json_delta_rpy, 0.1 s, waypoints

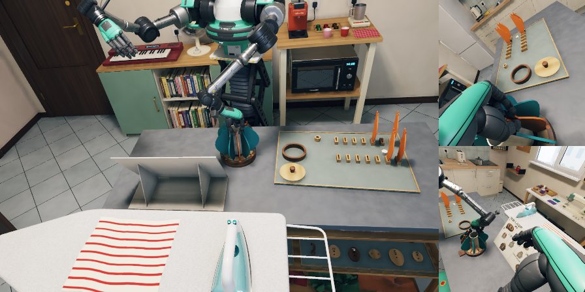R 533 -213 1339, -34 26 -90, 59 81 1, 96, tips 15 -12 123, 21 106 124, 4 106 125, -13 107 122, -28 104 102. L 492 210 965, 1 5 -100, 62 -79 -3, 3, tips 15 -34 125, 16 -60 125, 7 -44 74, -9 -39 65, -21 -38 59. Base. Camera 1414 710 1764, -65 -42 -63, -45 88 -13

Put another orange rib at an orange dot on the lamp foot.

{"right": {"position": {"x": 0.2, "y": -0.2, "z": 0.1}, "rotation": {"roll": -0.2, "pitch": -0.3, "yaw": -0.6}, "thumb": {"thumb_x": 0.0, "thumb_y": 0.1, "thumb_z": 0.0}, "index": {"index_x": 0.0, "index_y": -0.1, "index_z": 0.0}, "middle": {"middle_x": 0.0, "middle_y": -0.1, "middle_z": 0.0}, "ring": {"ring_x": 0.0, "ring_y": -0.1, "ring_z": 0.0}}, "left": {"position": {"x": 0.9, "y": -0.4, "z": 0.6}, "rotation": {"roll": 0.3, "pitch": 0.6, "yaw": -0.6}, "thumb": {"thumb_x": 0.0, "thumb_y": 0.5, "thumb_z": -0.3}, "index": {"index_x": -0.3, "index_y": -0.4, "index_z": -0.1}, "middle": {"middle_x": 0.0, "middle_y": 0.0, "middle_z": 0.1}, "ring": {"ring_x": 0.0, "ring_y": 0.1, "ring_z": -0.4}, "little": {"little_x": 0.3, "little_y": 0.0, "little_z": 0.1}}, "base": {"forward": 0.2, "left": -0.4, "turn_left": 0.0}}
